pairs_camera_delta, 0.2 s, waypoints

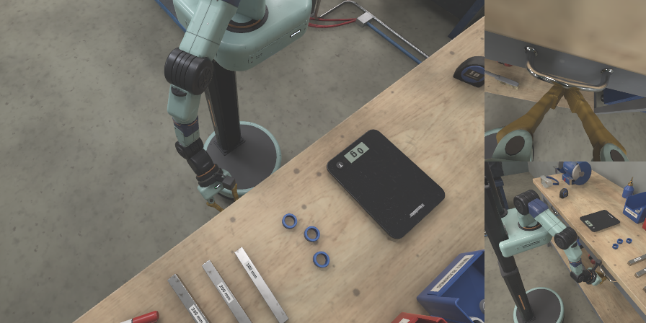R -17 143 751, 50 81 30, -80 57 -21, 0. Camera 783, -3 -39 -92

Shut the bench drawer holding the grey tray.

position x=+4 y=+4 z=-5 rotation rx=-1.0 ry=+0.6 rz=-0.2
